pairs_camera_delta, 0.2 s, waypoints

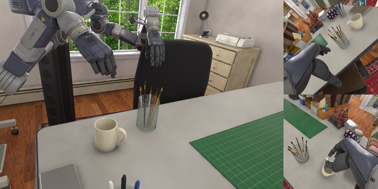R -105 -69 589, 18 73 65, 72 36 -60, 6, tips 15 31 124, 16 61 125, 6 44 74, -10 40 66, -21 39 60. L 42 -168 888, -11 90 42, -27 -43 86, 96, tips 15 12 123, 21 -106 124, 4 -106 125, -13 -107 122, -28 -104 102. Camera 478, 9 -89 -45

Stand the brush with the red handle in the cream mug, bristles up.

R: position x=+26 y=+6 z=+11 rotation rx=+2.7 ry=+5.7 rz=+0.3 grip=-6 thumb thumb_x=+0 thumb_y=+1 thumb_z=+0 index index_x=-1 index_y=+0 index_z=+0 middle middle_x=+0 middle_y=-1 middle_z=+0 ring ring_x=+0 ring_y=+0 ring_z=-1 little little_x=+1 little_y=+0 little_z=+0 | L: position x=+0 y=+0 z=+0 rotation rx=-0.1 ry=+0.0 rz=+0.0
